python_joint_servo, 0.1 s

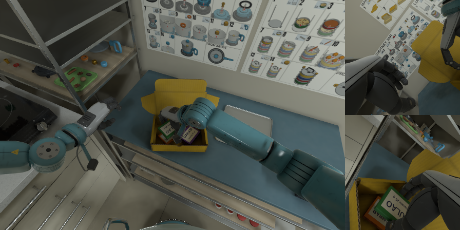R joints 42 17 -59 93 27 -60 20, 479 11 80, 6 4 -100, 75 66 7, 59, tips 15 9 124, 21 83 125, 4 83 125. L joints 75 66 -117 126 -46 -48 110, 462 198 182, 64 -18 -75, -65 40 -65, 29, tips 15 -24 124, 21 -69 125, 4 -69 125. Torso joints 391. Base. Head 0 52. Camera 117 0 620, 62 0 -79, 0 -100 0
right.servo_j([0.725, 0.292, -1.038, 1.626, 0.476, -1.044, 0.343])
right.gripper.move(0.059)
right.move_thumb(0.015, 0.009, 0.124)
right.move_index(0.021, 0.083, 0.125)
right.move_middle(0.004, 0.083, 0.125)
left.servo_j([1.315, 1.147, -2.043, 2.200, -0.795, -0.841, 1.919])
left.gripper.move(0.029)
left.move_thumb(0.015, -0.024, 0.124)
left.move_index(0.021, -0.069, 0.125)
left.move_middle(0.004, -0.069, 0.125)
torso.move(0.391)
base.move(0.000, 0.000, 0.000)
head.move(0.000, 0.908)

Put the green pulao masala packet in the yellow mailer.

right.servo_j([0.715, 0.385, -0.969, 1.787, 0.534, -1.124, 0.389])
right.gripper.move(0.065)
right.move_thumb(0.015, 0.005, 0.124)
right.move_index(0.021, 0.087, 0.125)
right.move_middle(0.004, 0.087, 0.125)
left.servo_j([1.315, 1.145, -2.043, 2.202, -0.792, -0.844, 1.914])
head.move(0.002, 0.908)
